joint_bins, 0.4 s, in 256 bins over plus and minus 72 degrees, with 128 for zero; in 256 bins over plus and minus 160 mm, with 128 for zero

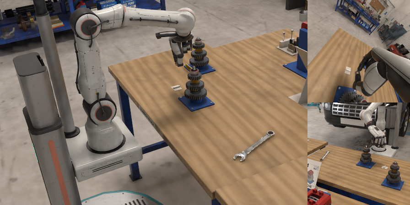R joints 0 -5 112 18 79 -111, 493 135 168, 2 1 -100, 28 96 2, 4, tips 24 47 154, 26 82 157, 9 63 92, -14 60 81, -31 59 74. Torso joints 380. Base. Camera -258 -1470 998, 31 81 -50, 91 -40 -10

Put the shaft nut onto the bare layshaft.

140 150 93 97 183 69 0 128 128 128 128 128 128 128 128 128 128 128 128 128 128 128 128 128 128 128
